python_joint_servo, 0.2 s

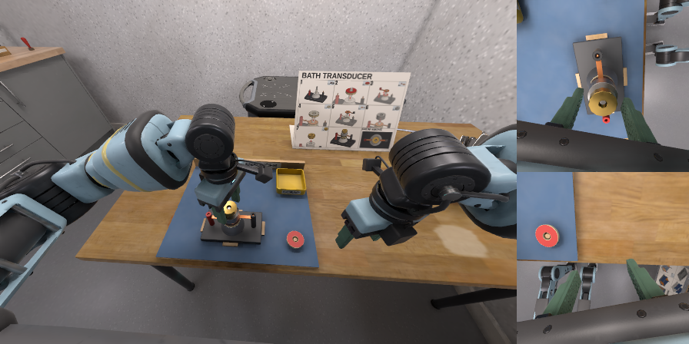R joints 123 52 -86 133 -87 93 -113, 381 -195 121, 0 0 -100, 26 -97 0, 67. L joints 106 26 -68 113 83 -109 -27, 440 88 115, -2 0 -100, -94 34 2, 55. Torso joints 325. Base. Camera 220 5 476, 69 4 -72, 6 -100 0
right.servo_j([2.145, 0.902, -1.499, 2.327, -1.513, 1.622, -1.977])
right.gripper.move(0.067)
left.servo_j([1.845, 0.462, -1.187, 1.981, 1.442, -1.897, -0.467])
left.gripper.move(0.055)
torso.move(0.325)
base.move(0.000, 0.000, 0.000)

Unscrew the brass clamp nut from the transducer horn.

left.servo_j([1.845, 0.462, -1.187, 1.983, 1.443, -1.897, -0.465])
left.gripper.move(0.052)
